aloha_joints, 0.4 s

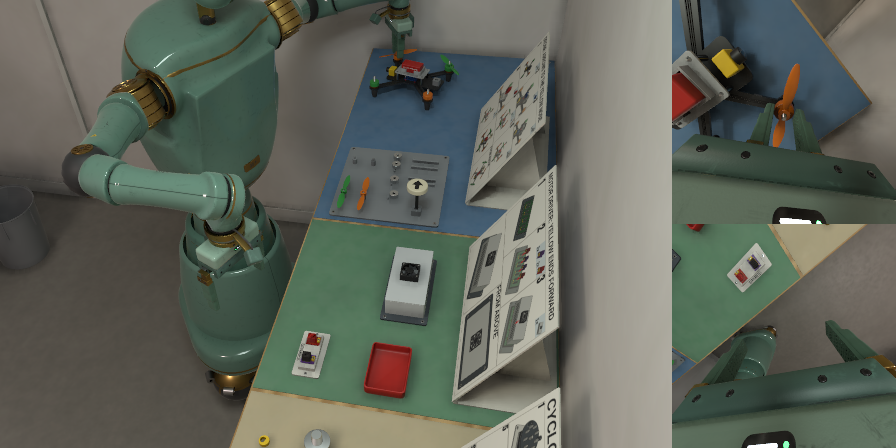R joints 121 57 -105 75 -120 119 157, 539 -435 1066, 0 0 -100, 0 -100 0, 110. L joints 136 129 -109 100 118 -132 -105, 177 656 914, 0 0 -100, -81 58 0, 28. Torso joints 295. Base. Camera 1234 -983 2006, -46 56 -68, 80 60 -4
[2.372, 2.258, -1.895, 1.751, 2.054, -2.303, -1.834, 0.25, 2.113, 1.002, -1.841, 1.311, -2.087, 2.069, 2.734, 1.00, 0.295, 0.000, 0.000, 0.000]

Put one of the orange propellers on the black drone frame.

[2.339, 2.243, -1.864, 1.757, 2.086, -2.311, -1.817, 0.24, 2.113, 1.002, -1.841, 1.311, -2.087, 2.069, 2.733, 1.00, 0.295, 0.000, 0.000, 0.000]
